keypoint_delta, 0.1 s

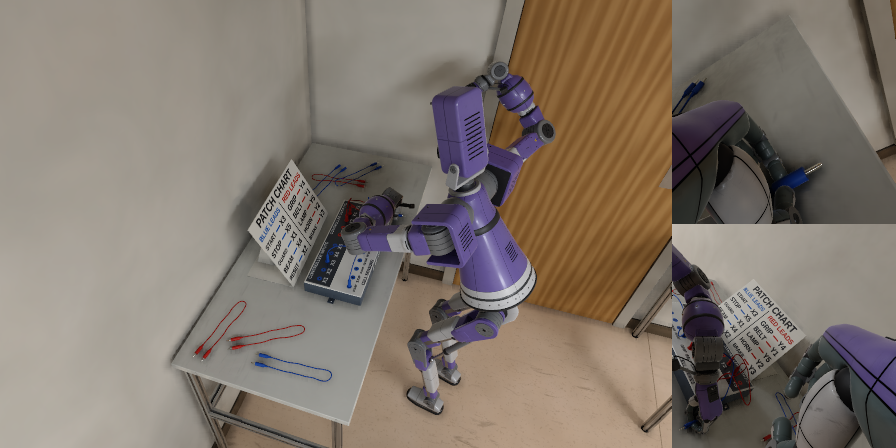R 459 1047 1654, -26 96 -8, -92 -27 -28, 10, tips 17 29 106, 18 65 108, 6 43 74, -10 40 66. L 251 1469 1536, 4 100 -1, -18 0 -98, 0, tips 18 -35 106, 19 -56 108, 7 -44 68, -10 -40 60. Base. Camera 1466, 0 70 71, 100 1 0

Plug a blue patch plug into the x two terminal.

R500500500504501501496499499t500500500i500501500m500500500r500500499 L499500500500500495502500504t500492497i501508496m500500498r500499498 B500500500
